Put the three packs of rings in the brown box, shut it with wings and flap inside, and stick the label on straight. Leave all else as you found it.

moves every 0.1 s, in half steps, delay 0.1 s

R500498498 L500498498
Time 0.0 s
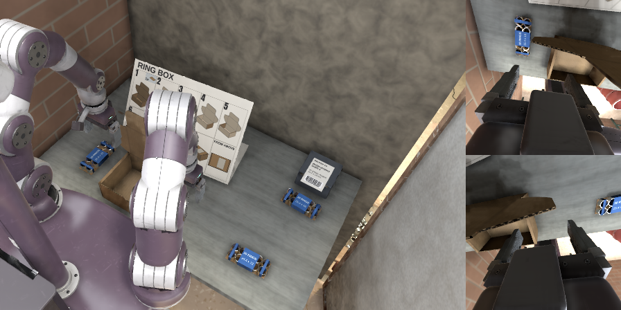C553 R490767412500600500586500449094e487648379 L428753449500600500586500449094e412640410

R503498495500498500500 L498500498
R509498492500492500500 L494500501500500500497
R519498482500484500500 L487502504
R532498474500476500496 L479506510500500500497
R541498468500468500500 L474510513
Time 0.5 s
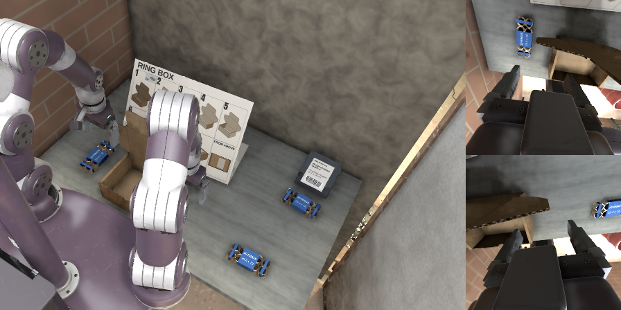C553 R493767410500600500590500457090e488648378 L426754450500600500586500449088e412640411

R545498466500466500500 L472510515502498500500
R544498464500466498500 L473510517
R544496464500466498496 L473510517500498502495
R544498464500464498500 L472510515
R544500464500464500500 L474512515
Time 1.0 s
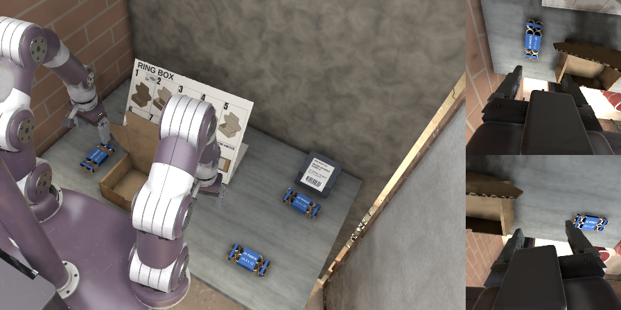C553 R505766402500600500599500486086e494646373 L419757455500600499587500450083e409642416

R545502466500464498500 L478512514502500500500
R543506466500466498497 L478514512502500500497
R537514469500466498500 L481518509
R535520471500464498500 L485520509
R536522473500464498500 L489524508
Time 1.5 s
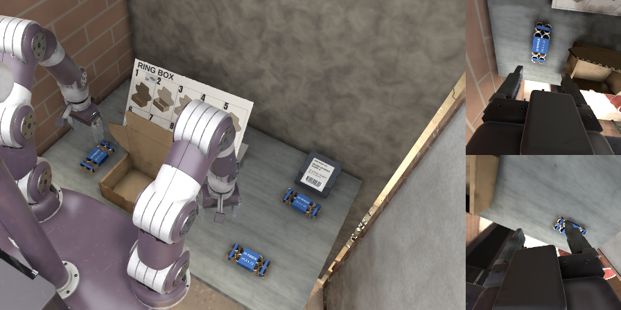C553 R516769394500600500598500518083e502647370 L414761459500600500587500450080e407645421

R536522473500466498497 L493528505
R535522471500466498500 L496530503
R534522472500464500500 L498530502502498500497
R534524472500464500500 L498532500
R536524473500466498497 L500532500
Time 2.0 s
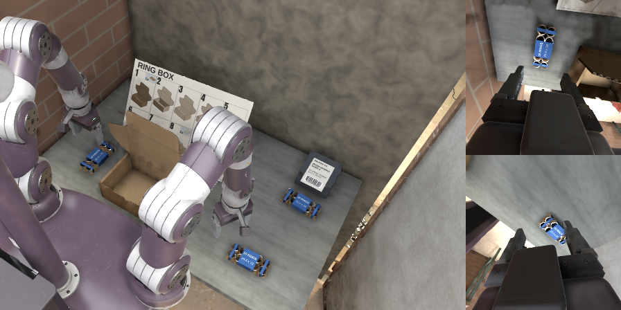C553 R524774388499600500589500546080e510651370 L412769460500600500587500451077e407650427

R536522473500466498500 L500532502
R535522471500466498500 L498532502
R536522473500464498500 L498534500
R534522474500464498500 L498534502500500500497
R532524474500466498500 L498532502
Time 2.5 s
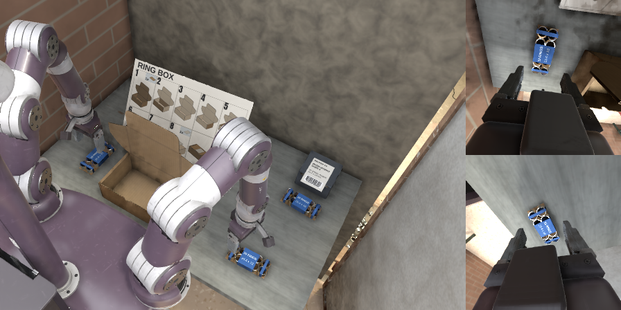C553 R534781381500600500567500574077e520656368 L412779461500600500587500451077e408657434

R530522476500468498497 L498530500
R525518479500474500500 L498524500
R518510485500482500500 L498516500
R508506490500490500500 L500508498
R503500495500496498500
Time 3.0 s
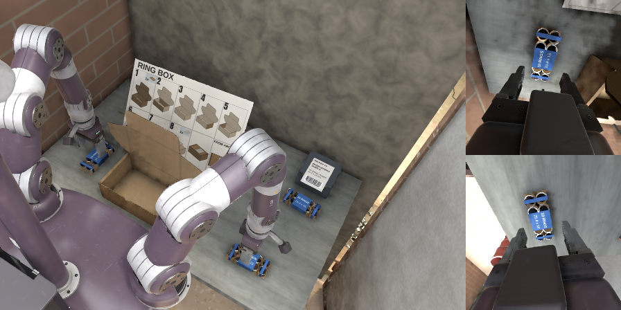C553 R541786376499600500548500588074e527661366 L412786462500600500587500451074e408662439

hold
hold
hold
hold
hold
R497498496 L498498498
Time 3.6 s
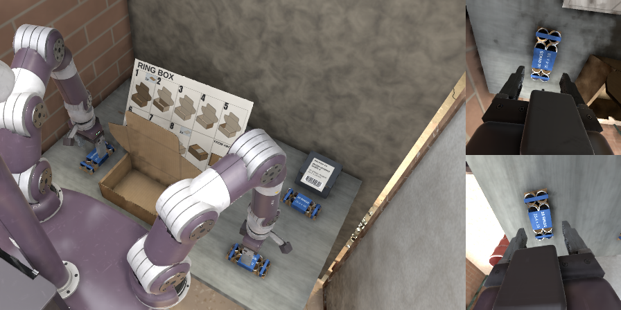C553 R541786376500600500548500588074e527661366 L412786462500600500587500451074e409663439

hold
hold
hold
R498506498 L500506498
R498514498500500500496 L500516498500500500496
R498530498 L500530500
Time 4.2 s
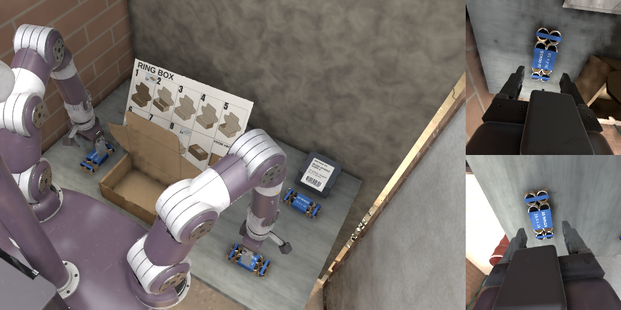C553 R541787376500600500548500588074e527661366 L412786462500600500587500451074e409663439

R495542497500500500497 L500540500500500500493
R495548497 L500546500
R495546497 L498546500502500502500
R497534496 L498536498
R497522496 L500522498
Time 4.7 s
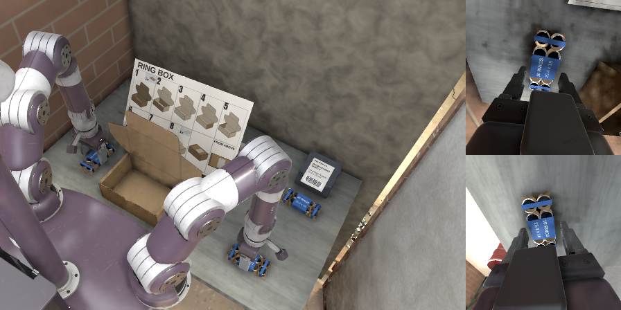C553 R540797375500600500548500588067e532671370 L412797462500600500587500451067e410672445

R497510496 L500510498
Re491504494 L500502498e501504504
hold
R500498498500500500460 L500498498500500500460
R500498498500500500460 L500498500500500500460
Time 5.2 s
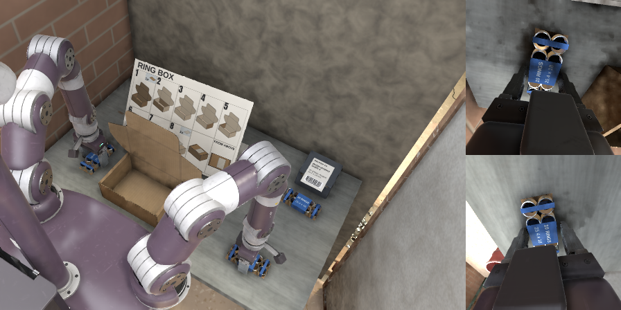C553 R540801375500600500548500588067e532674370 L412800462499600500587501451067e410675446

R500498500500500500460 L500500498500500500460
R500498500500500500490 L500500498500500500490
R500498498500500500490 L500500498500500500490
R500498498500500500490 L498500498500500500490
hold
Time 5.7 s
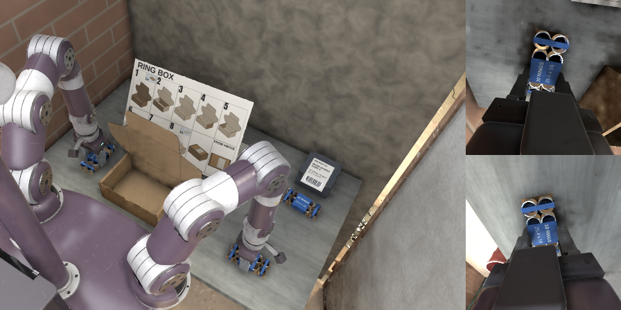C553 R540801375500600500548500588052e532674370 L412800462500600500587501451052e410675446

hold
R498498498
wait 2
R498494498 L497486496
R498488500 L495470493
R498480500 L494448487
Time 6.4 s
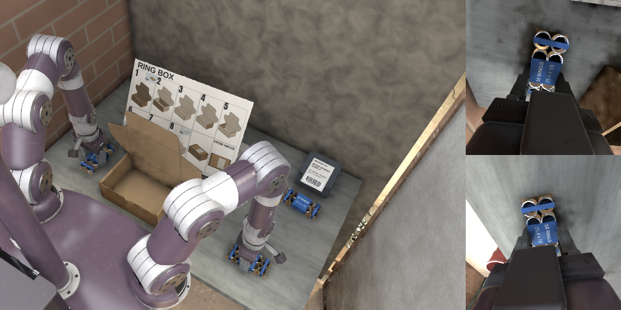C553 R540800375500600500548500588052e532674369 L412800462500600500587501451052e410674446

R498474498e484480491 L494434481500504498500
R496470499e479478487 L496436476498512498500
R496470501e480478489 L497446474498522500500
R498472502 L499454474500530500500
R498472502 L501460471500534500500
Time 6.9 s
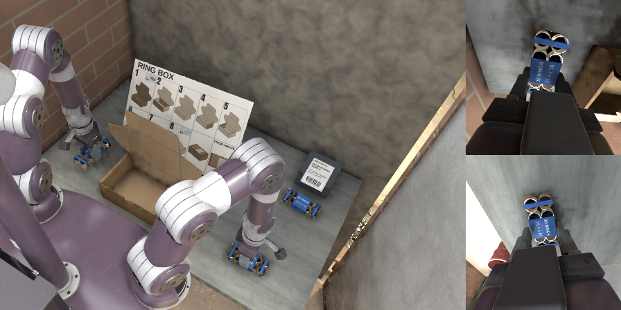C553 R539794375500600500548500588053e528668367 L411785457500600500583500444052e408661437

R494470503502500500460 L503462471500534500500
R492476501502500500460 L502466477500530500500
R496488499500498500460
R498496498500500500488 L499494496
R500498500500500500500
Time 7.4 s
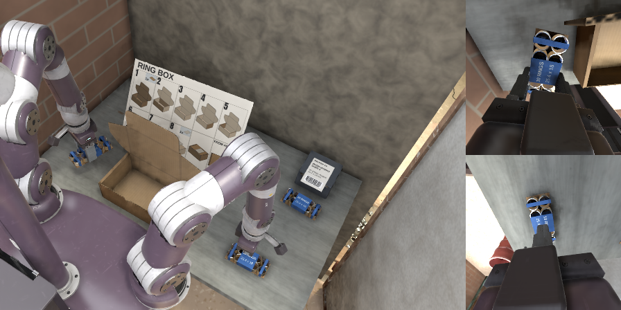C553 R538788376500600501548499588000e524663366 L412777452500600500566500425052e408653429

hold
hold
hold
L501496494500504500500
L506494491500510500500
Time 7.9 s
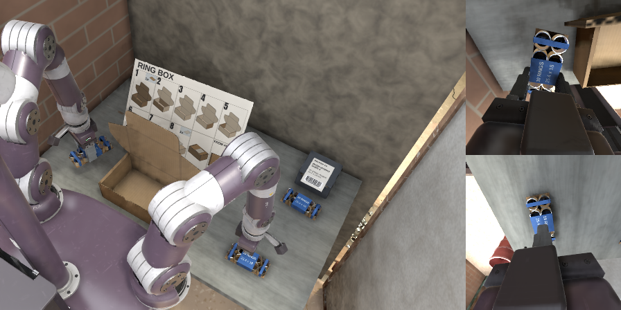C553 R539788376500600500547499588000e524663366 L412777452500600500566500425052e408654430

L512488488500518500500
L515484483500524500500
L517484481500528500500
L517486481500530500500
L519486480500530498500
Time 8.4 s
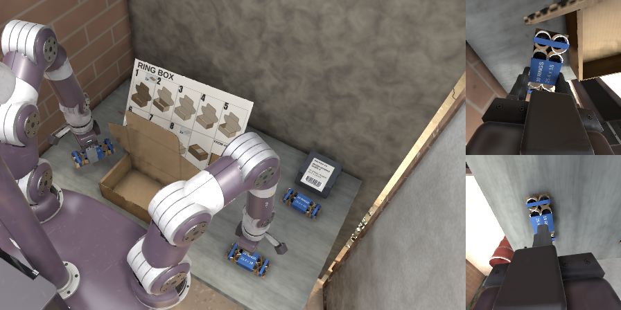C553 R539788376500600500547500588000e524663366 L414775449500600500554500416052e410651426

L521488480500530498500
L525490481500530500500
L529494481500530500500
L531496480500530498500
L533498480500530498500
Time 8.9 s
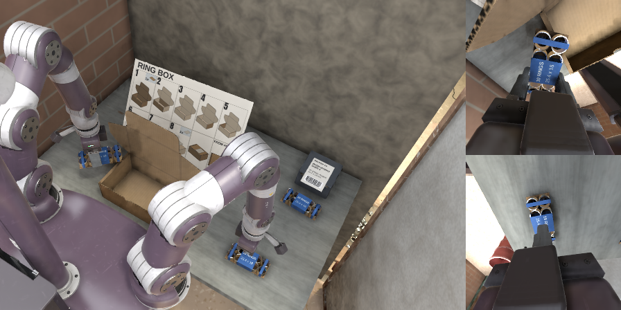C553 R539788376500600500547500588000e524663366 L421772444499600500526500403052e414649422

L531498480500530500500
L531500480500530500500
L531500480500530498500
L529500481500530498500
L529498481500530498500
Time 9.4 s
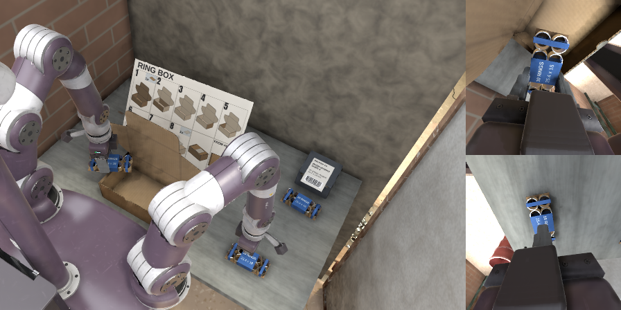C553 R539788376500600500547500588000e524663366 L430773439500600500498500400052e420649419

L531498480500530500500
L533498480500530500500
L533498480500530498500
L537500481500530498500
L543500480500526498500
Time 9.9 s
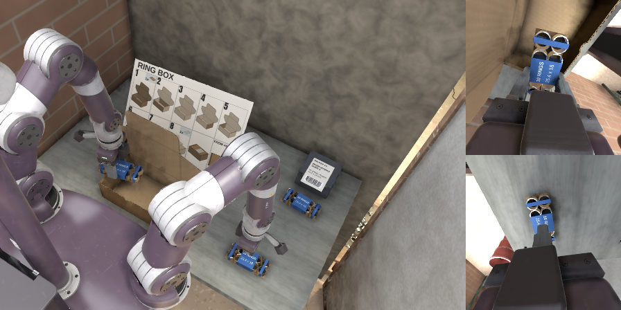C553 R539788376500600500547500588000e524663366 L438773435499600500473500404052e426649416

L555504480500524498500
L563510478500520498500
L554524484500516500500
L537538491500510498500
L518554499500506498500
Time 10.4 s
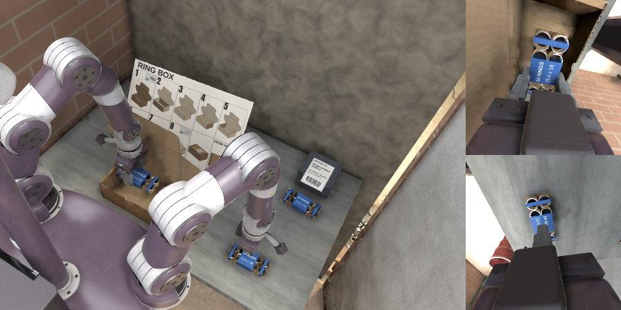C553 R539788376500600500547500588000e524663366 L453776429499600501451500413052e436653414

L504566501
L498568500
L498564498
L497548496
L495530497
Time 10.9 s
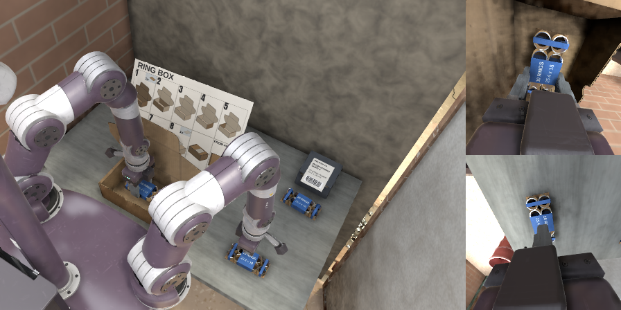C553 R539788376500600500547499588000e524663366 L455791429500600500449500414052e445667420

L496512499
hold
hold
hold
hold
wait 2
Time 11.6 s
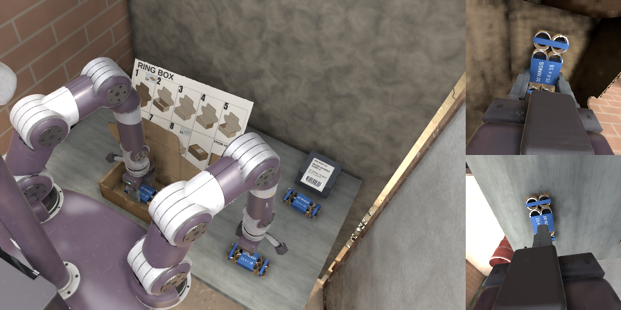C553 R539788376500600500547500588000e524663366 L455797429500600500449500414052e447671422

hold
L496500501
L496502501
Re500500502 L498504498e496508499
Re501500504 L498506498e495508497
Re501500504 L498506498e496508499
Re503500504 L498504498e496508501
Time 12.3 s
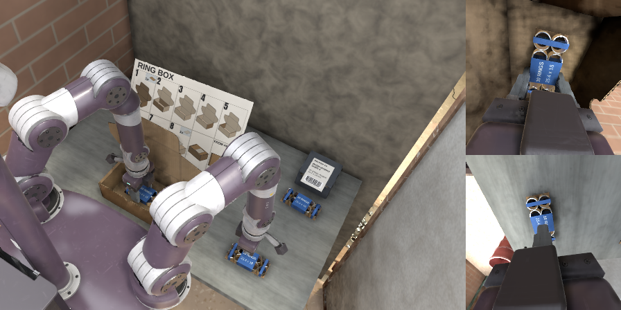C553 R539788376500600500547500588000e524663366 L455798429500600500449500414052e446672421

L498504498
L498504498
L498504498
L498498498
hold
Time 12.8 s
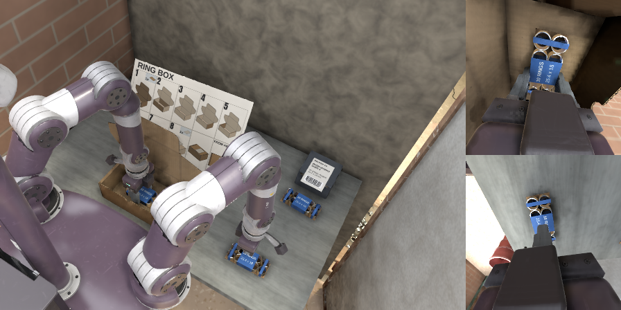C553 R539788376500600500547500588000e525663366 L455800429500600500449501414052e446673422

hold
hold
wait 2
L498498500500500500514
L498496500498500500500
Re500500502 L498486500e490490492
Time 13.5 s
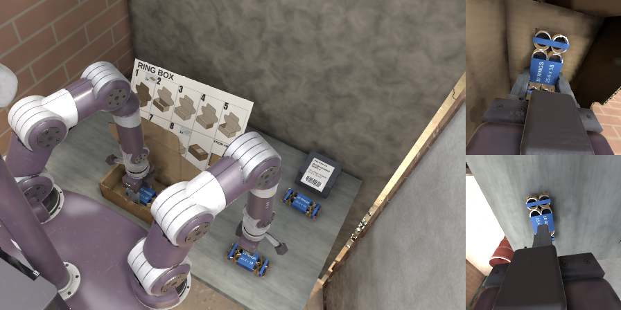C553 R539788376500600500547500588000e525663366 L455799429500600500449500414052e446673421

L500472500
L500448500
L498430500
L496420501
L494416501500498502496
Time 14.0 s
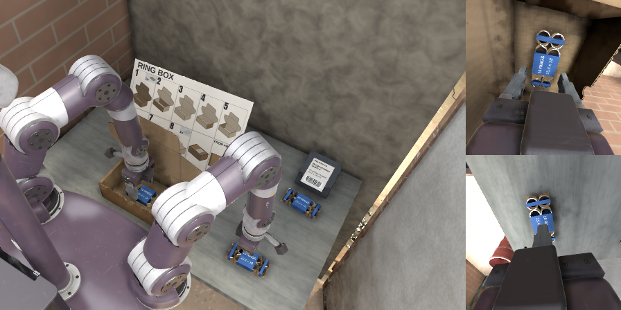C553 R539788376500600500547500588000e525663366 L455789430500600500449500414066e441665417

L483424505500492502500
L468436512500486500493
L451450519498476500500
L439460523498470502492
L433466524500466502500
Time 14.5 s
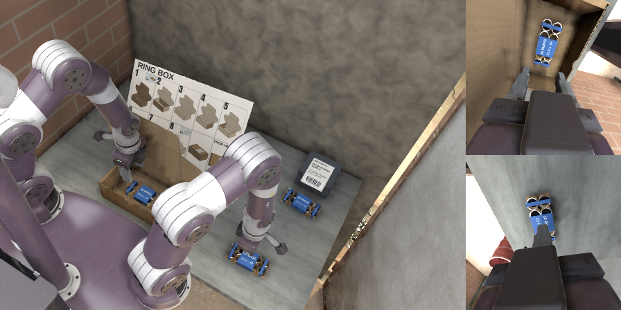C553 R539788376500600500547500588000e525663366 L449771432501600500458500409055e428651411

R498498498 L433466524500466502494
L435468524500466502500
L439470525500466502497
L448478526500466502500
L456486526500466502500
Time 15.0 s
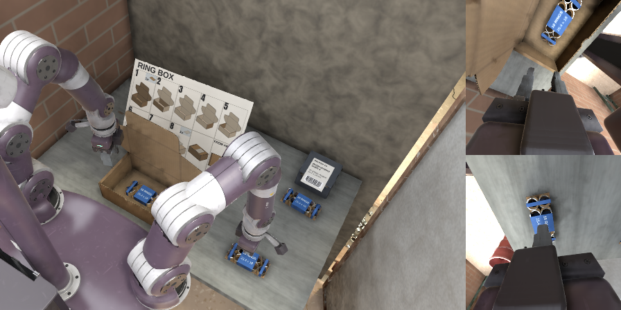C553 R539788376500600500547500588000e525663366 L433763439501600500488500401038e415645409

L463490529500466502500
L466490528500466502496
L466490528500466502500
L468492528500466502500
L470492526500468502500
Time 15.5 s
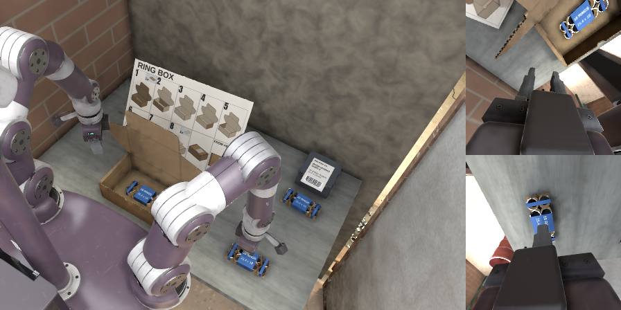C553 R539788376500600500547500588000e525663366 L424760446500600499518499402034e410644410

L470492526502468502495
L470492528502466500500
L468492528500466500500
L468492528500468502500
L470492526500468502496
